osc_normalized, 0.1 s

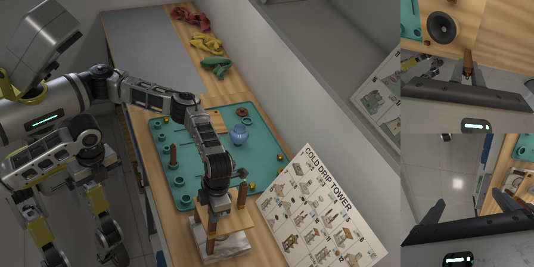R 403 4 361, 0 0 -100, 0 100 0, 110. L 581 251 238, -1 0 -100, 93 -36 -1, 19. Base. Camera 1059 -234 1205, -54 48 -69, 63 77 4

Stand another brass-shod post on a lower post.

[0.000, 0.000, 0.000, 0.000, 0.000, 0.000, -1.00, -0.001, 0.000, -0.004, 0.000, 0.000, 0.000, 0.34, 0.000, 0.000, 0.000]
